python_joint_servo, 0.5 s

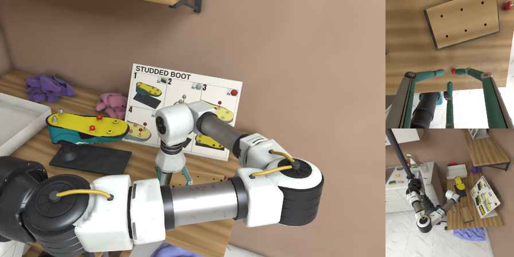R joints 107 68 -111 119 -90 80 -3, 411 -262 60, 0 0 -100, -60 -80 0, 32, tips 0 -22 199, 20 11 199, -20 12 199. Torso joints 302. Camera -238 -471 840, 78 19 -60, 29 -95 8
arm.servo_j([1.870, 1.190, -1.938, 2.081, -1.578, 1.391, -0.053])
arm.gripper.move(0.032)
arm.move_thumb(0.000, -0.022, 0.199)
arm.move_index(0.020, 0.011, 0.199)
arm.move_middle(-0.020, 0.012, 0.199)
torso.move(0.302)

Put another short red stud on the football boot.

arm.servo_j([1.866, 1.211, -1.991, 2.079, -1.610, 1.351, -0.227])
arm.gripper.move(0.033)
arm.move_thumb(0.000, -0.023, 0.200)
arm.move_index(0.019, 0.010, 0.199)
arm.move_middle(-0.019, 0.012, 0.199)
